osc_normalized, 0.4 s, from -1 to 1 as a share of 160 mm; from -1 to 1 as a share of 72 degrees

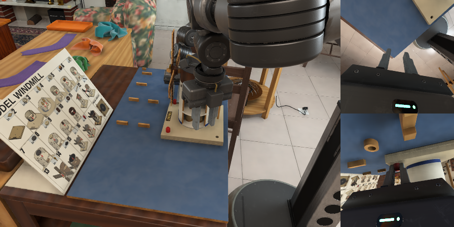R 557 -67 49, -2 77 -63, -100 -3 -1, 15. L 429 282 233, 0 0 -100, -85 -53 0, 34. Base. Camera 426 811 661, 13 -78 -61, -98 -18 1

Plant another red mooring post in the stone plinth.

[0.000, -0.001, -0.003, -0.004, 0.000, 0.000, 0.43, 0.000, 0.000, 0.000, 0.000, 0.000, 0.000, 0.38, 0.000, 0.000, 0.000]
